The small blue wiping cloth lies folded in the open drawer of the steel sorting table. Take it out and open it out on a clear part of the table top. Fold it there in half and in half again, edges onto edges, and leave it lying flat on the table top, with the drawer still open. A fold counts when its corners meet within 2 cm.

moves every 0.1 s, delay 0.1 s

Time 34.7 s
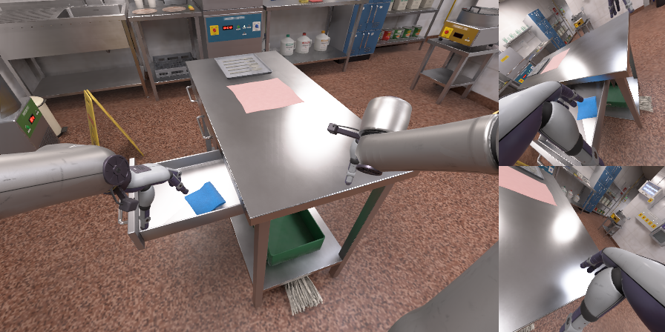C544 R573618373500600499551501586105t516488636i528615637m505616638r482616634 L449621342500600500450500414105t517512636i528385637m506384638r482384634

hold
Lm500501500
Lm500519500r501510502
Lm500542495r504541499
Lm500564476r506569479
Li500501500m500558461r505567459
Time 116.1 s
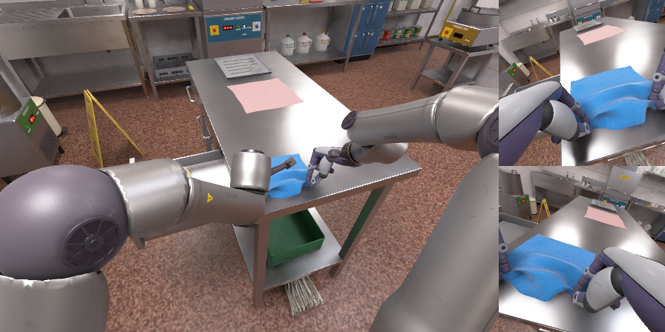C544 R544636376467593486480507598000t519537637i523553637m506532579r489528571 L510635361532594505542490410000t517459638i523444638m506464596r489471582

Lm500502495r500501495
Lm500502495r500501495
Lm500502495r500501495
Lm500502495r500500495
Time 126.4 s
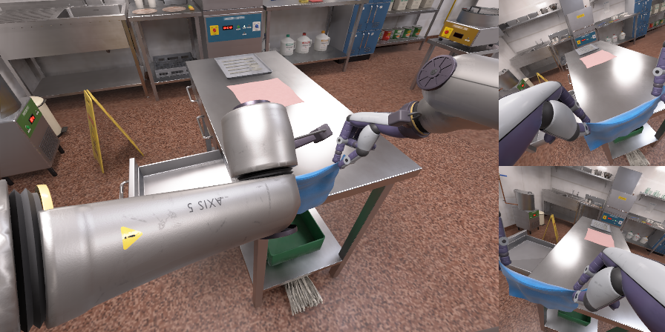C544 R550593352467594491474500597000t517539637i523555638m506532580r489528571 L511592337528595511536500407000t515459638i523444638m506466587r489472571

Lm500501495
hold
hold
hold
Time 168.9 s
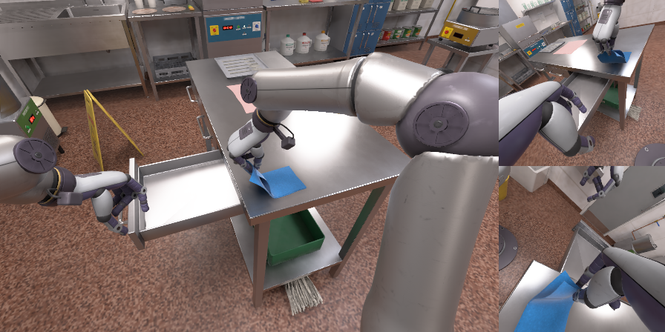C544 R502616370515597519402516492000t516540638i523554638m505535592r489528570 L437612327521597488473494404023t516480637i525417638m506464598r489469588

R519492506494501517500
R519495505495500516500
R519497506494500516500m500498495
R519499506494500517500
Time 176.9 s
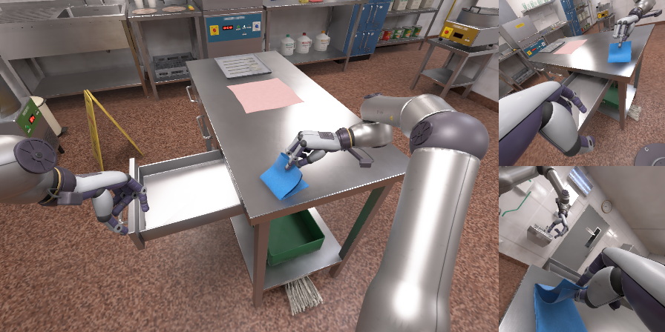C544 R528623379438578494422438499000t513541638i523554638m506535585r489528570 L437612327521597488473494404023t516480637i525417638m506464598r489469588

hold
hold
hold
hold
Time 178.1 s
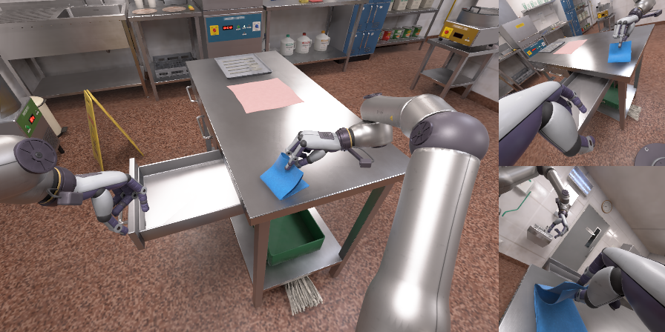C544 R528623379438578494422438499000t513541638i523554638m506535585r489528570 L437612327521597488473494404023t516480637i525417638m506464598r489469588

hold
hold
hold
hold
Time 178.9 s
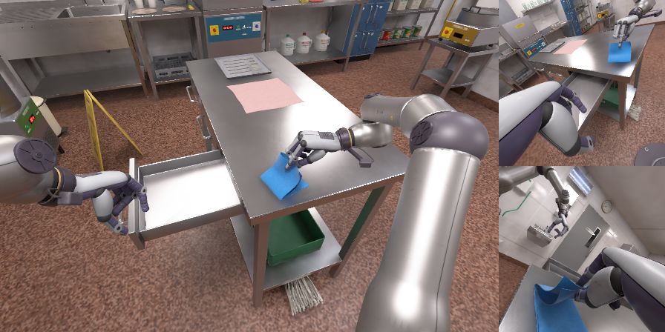C544 R528623379438578494422438499000t513541637i523554638m506535585r489528570 L437612327521597488473494404023t516480637i525417638m505464598r489469588

hold
hold
hold
hold
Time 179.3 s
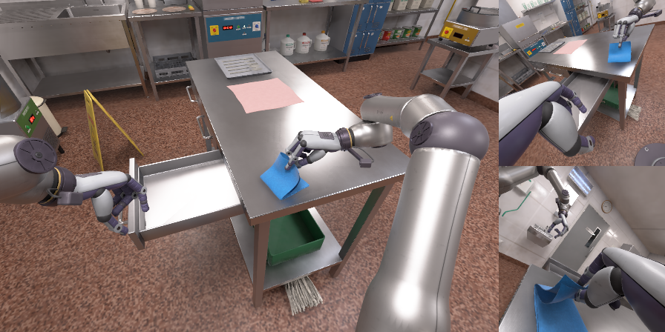C544 R528623379438578494422438499000t513541637i523554638m506535585r489528570 L437612327521597488473494404023t516480637i525417638m506464598r489469588

hold
hold
hold
hold
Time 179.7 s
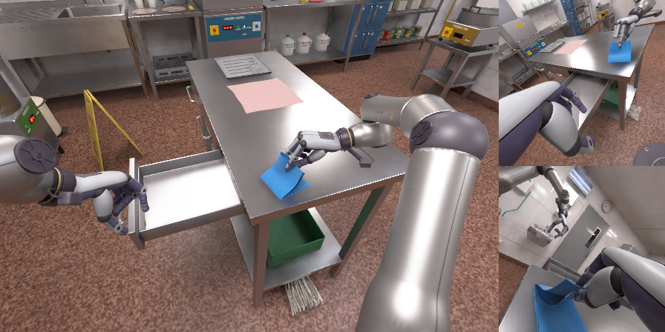C544 R528623379438578494422438499000t513541637i523554638m505535584r489528570 L437612327521597488473494404023t516480637i525417638m505464598r489469588

hold
hold
hold
hold
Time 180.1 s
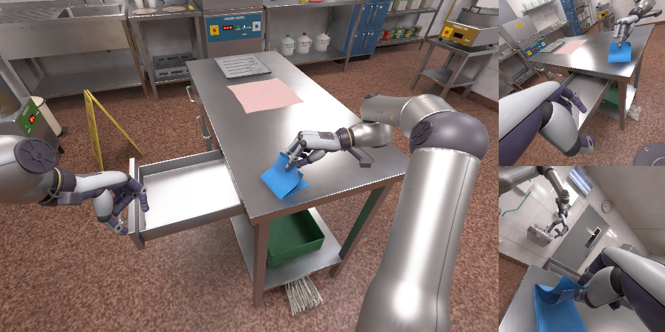C544 R528623379438578494422438499000t513541637i523554638m506535584r489528570 L437612327521597488473494404023t516480637i525417638m506464598r489469588

hold
hold
hold
hold
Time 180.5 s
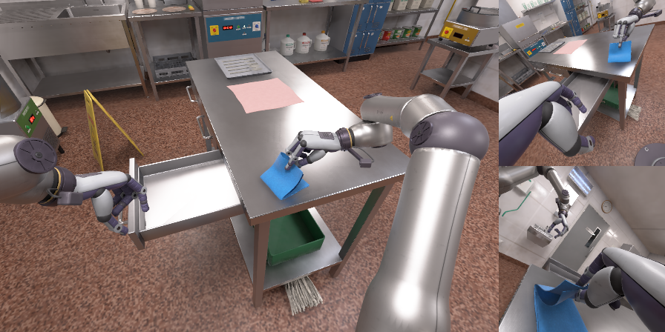C544 R528623379438578494422438499000t513541637i523554638m506535584r489528570 L437612327521597488473494404023t516480637i525417638m505464598r489469588

hold
R503507502499500501500
R506512505499500502500
R506513505499500503500
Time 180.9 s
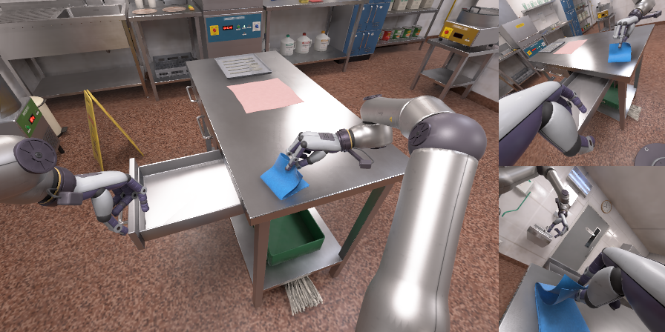C544 R529625379437577494422437500000t513542637i523554638m505535584r489528570 L437612327521597488473494404023t516480637i525417638m506464598r489469588

R504511503
R503511503499500501500
R502509502
R501506501500500501500
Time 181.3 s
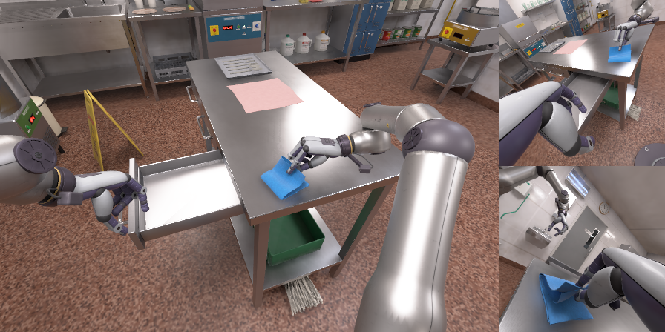C544 R530630381435576493424435501000t513541637i523554638m506535584r489528570 L437612327521597488473494404023t516480637i525417638m506464598r489469588

hold
hold
hold
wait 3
R502498501t505517494i499485493m500499498r500500502
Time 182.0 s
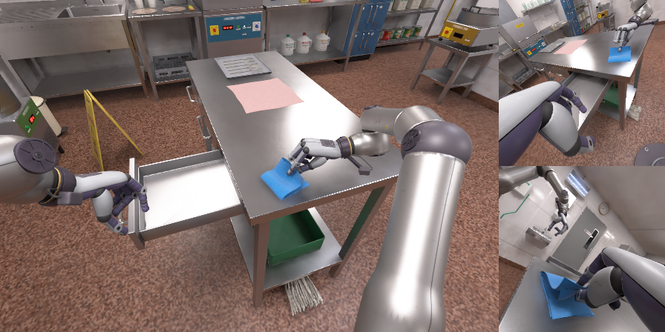C544 R530630381435575493424435500000t513541637i523554638m506535584r489528570 L437612327521597488473494404023t516480637i525417638m505464598r489469588

R503497502t505506497i500498498m500500502r500501508
R504497502t504494499i501512500m500500509r500502515
R505497503t504490500i502516501m500501508r500503515
R507497504t502488500i502516500m500502507
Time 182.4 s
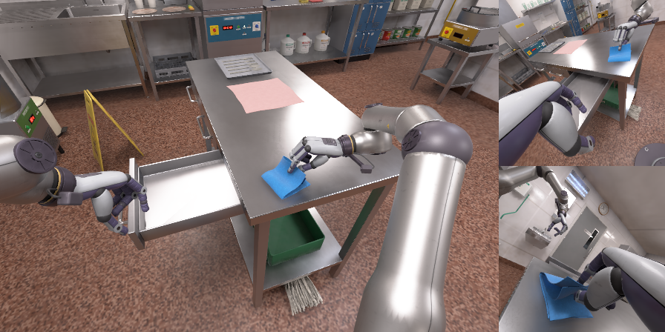C544 R532629382435576493424435500000t517537637i524564638m505535591r489529584 L437612327521597488473494404023t516480637i525417638m505464598r489469588

R508498505t500493500i501508500m500501504
R510498506500500499500t500498500i500502500m500501506
R513497507501500498500i500499500
R514493508502500495500
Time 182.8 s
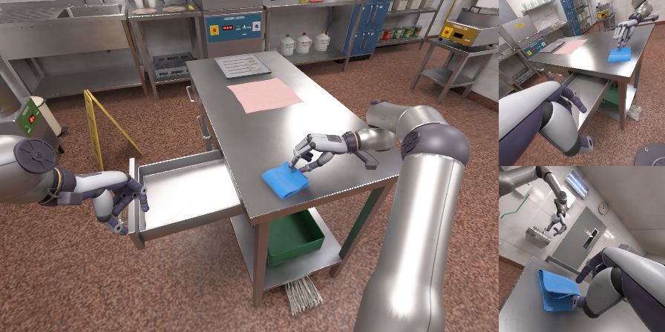C544 R537628384436576493423436500006t517531637i524572638m505536597r489531588 L437612327521597488473494404023t516480637i525417638m506464598r489469588

R514489509503500492500
R513482508503500489500
R512476507504500487500
R509470506505500486500
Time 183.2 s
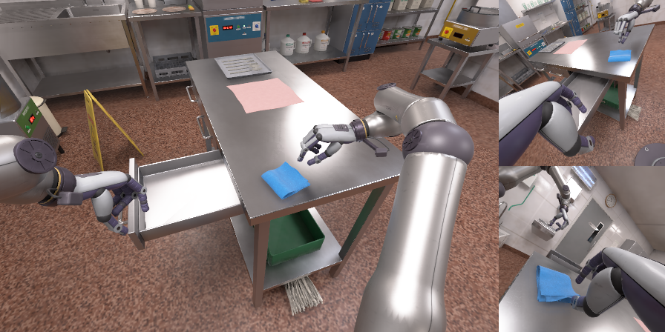C544 R543621388448586497414448497006t517531637i524571638m506536598r489531588 L437612327521597488473494404023t516480637i525417638m506464598r489469588

R508468505505500486500
R505470503505500486500
R503475502504501487500
R501486501502501492500
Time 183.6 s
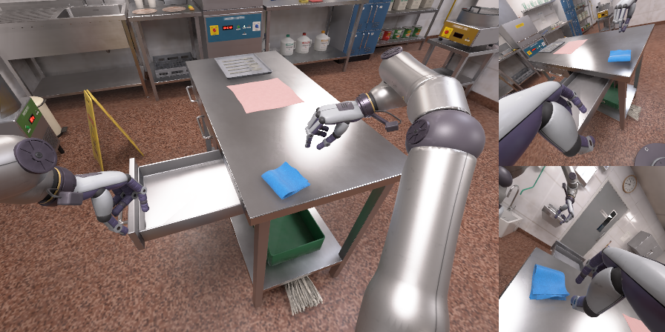C544 R546609390467594504406467494006t517531637i524571638m505536598r489531588 L437612327521597488473494404023t516480637i525417638m505464598r489469588

R500495501
R500500500
hold
R499501500501499500500t499497500i500503500
R492505499502497498500t500491500i501509500
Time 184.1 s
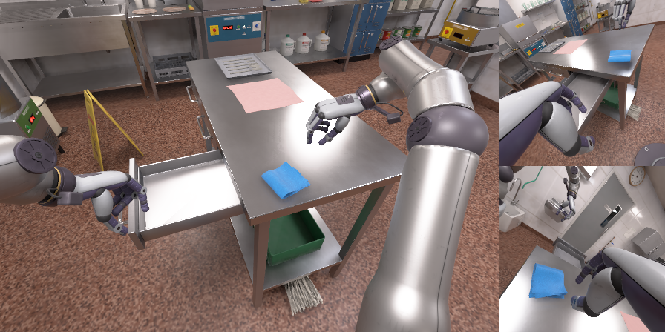C544 R546608390470595504405470494006t517531637i524571638m506536598r489531588 L437612327521597488473494404023t516480637i525417638m505464598r489469588

R484509498502494495500t500490500i501510500
R475513497504491492500t500493500
R470516497505489491500
R467516496505489490500
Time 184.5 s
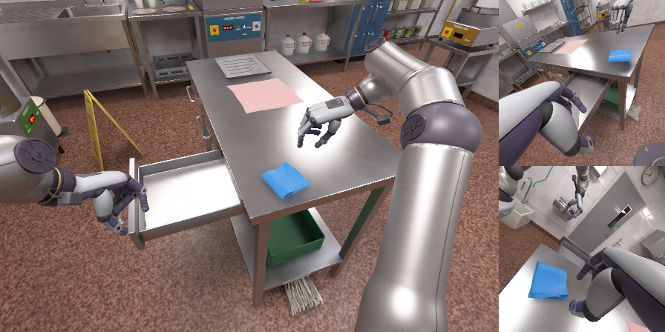C544 R538613389477597506404478483021t516521637i525581638m506536598r489531588 L437612327521597488473494404023t516480637i525417638m505464598r489469588

R467517496505489490500
R469518496505490491500
R473520496504491492500
R480521495503494495500
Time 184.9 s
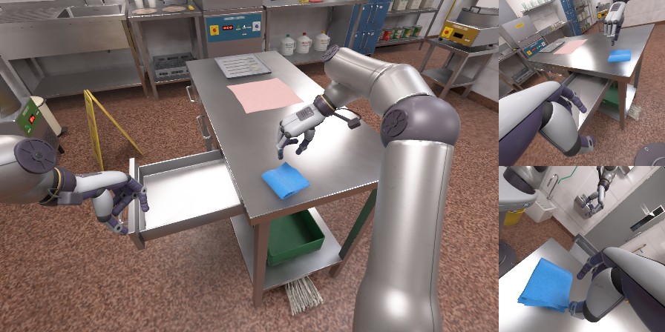C544 R525621387490599511406494467022t516521637i525582638m505536598r489531588 L437612327521597488473494404023t516480637i525417638m505464598r489469588

R488521496
R494518497
R497514498500500500500
R500512500
